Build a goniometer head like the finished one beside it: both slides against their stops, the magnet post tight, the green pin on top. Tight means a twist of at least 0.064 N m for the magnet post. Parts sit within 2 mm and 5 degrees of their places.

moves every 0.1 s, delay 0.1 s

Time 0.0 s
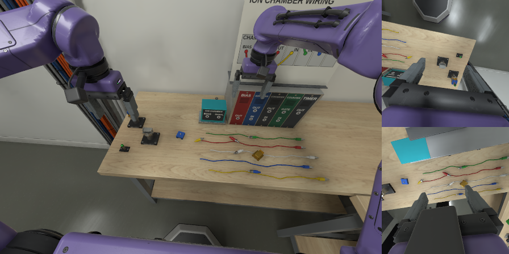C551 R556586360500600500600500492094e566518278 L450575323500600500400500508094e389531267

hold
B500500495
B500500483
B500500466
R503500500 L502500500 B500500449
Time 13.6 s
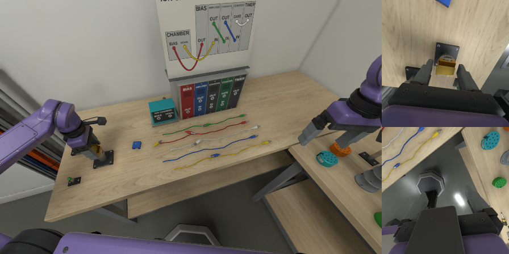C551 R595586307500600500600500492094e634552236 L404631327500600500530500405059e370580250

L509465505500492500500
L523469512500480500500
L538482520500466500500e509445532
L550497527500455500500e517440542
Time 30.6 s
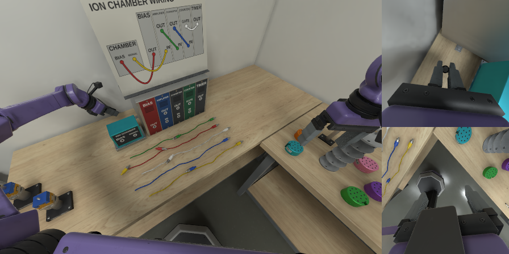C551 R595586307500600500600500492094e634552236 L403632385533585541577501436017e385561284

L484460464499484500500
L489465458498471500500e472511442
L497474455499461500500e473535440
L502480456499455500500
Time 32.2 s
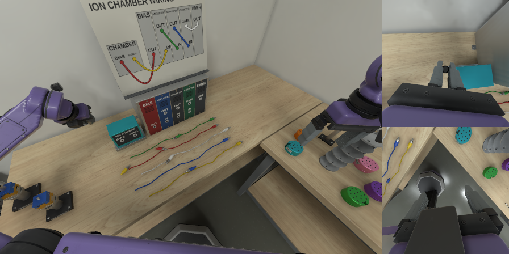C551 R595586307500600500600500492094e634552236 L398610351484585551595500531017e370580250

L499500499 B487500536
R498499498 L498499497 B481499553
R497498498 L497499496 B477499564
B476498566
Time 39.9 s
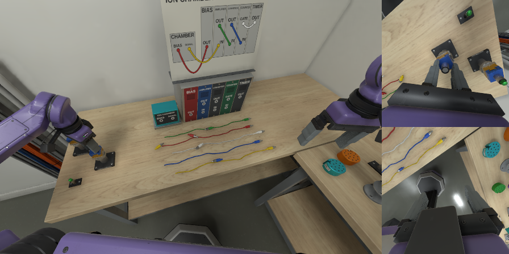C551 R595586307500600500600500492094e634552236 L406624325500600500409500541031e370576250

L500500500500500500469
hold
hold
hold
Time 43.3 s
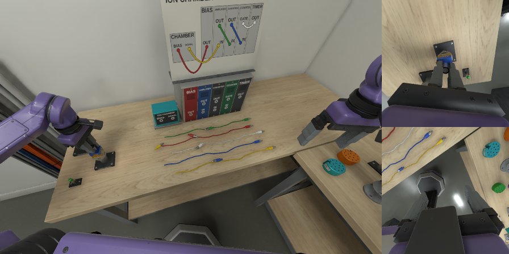C551 R595586307500600500600500492094e634552236 L406624325500600500476500403017e370576249

L500501500500558500500
L500501500500544500500
L500501500500526500500
hold
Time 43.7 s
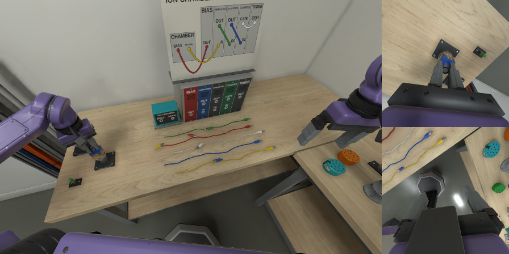C551 R595586307500600500600500492094e634552236 L406624325500600500416500445017e370576249

hold
hold
L500501500500487500510
L500501500500473500500
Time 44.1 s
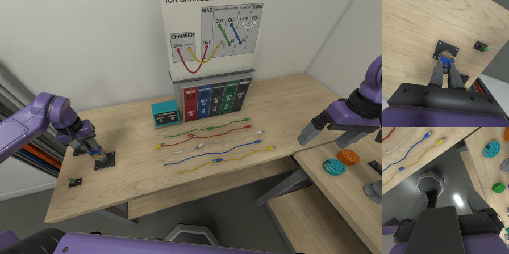C551 R595586307500600500600500492094e634552236 L406624325500600500411500454017e370576249

L500501500500453500500
L500500500500440500500
L500500500500432500500
L500500500500430499500
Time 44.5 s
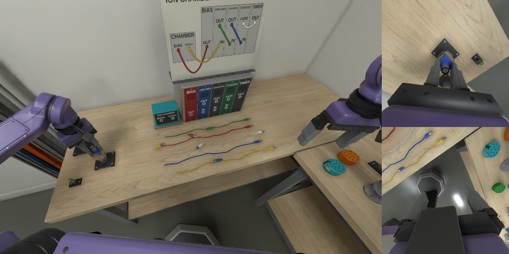C551 R595586307500600500600500492094e634552236 L406624325500600500453500412027e370576249

L500500500500429499500
L500500500500429500500
L500500499500429500500
L500500500500429500500
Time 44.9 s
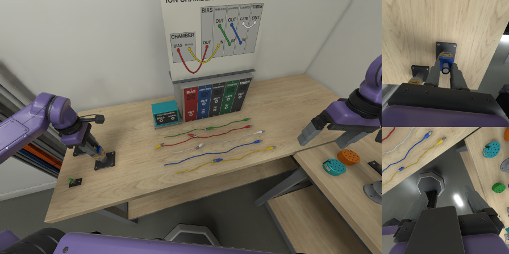C551 R595586307500600500600500492094e634552236 L406624325500600500529500404027e370576249

L500500500500429500500
L500500500500429500500
L500500500500429500500
L500500500500429500500
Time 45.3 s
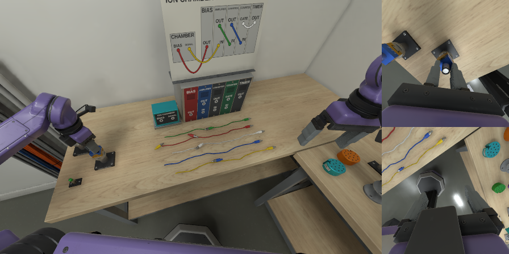C551 R595586307500600500600500492094e634552236 L406624325500600500596500473027e370577249

L500500499500429500500
L500500500500429500500
L500499500500430500500
L500500500500430499500
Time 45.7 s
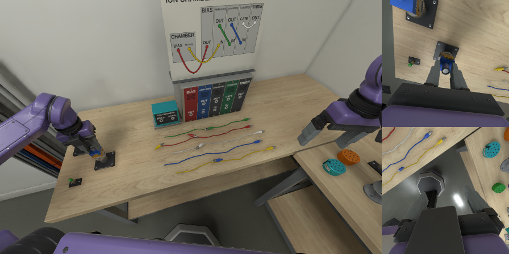C551 R595586307500600500600500492094e634552236 L406624325500600500581500559027e370577249

L500500500500429500500
L500500500500429500500e499497501
L500500500499429500500
L500500500500431499500
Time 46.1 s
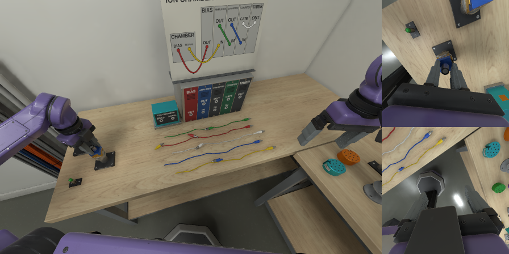C551 R595586307500600500600500492094e634552236 L406624325500600500516500599027e370577249

L500500500500442500500
L500500500500456500500
L500500499499474500500
hold
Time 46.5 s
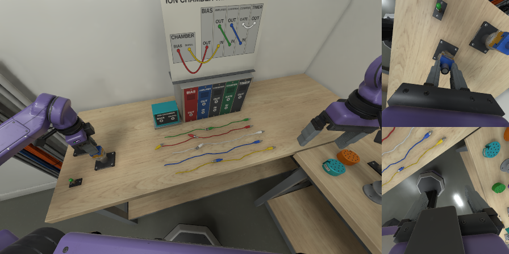C551 R595586307500600500600500492094e634552236 L406625325500600500440500580027e370577249

hold
hold
L500500500501513500473
L500500500501527500500
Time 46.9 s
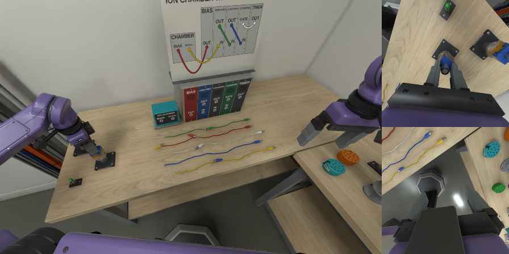C551 R595586307500600500600500492094e634552236 L406625325500600500436500577027e370577249

L500500500500546500500
L500500500500559500500
L500500500500568500500
L500500500500571500500
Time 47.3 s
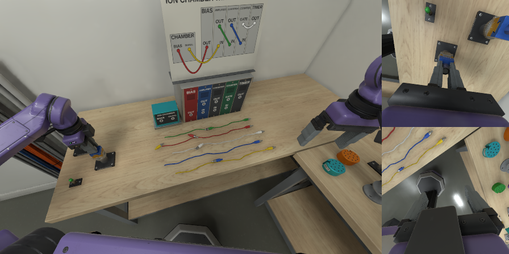C551 R595586307500600500600500492094e634552236 L406625325500600500479500598017e370577249

L500500500500571500500
L500500500500571500500
L500500500501571500500
L500500500501571500500
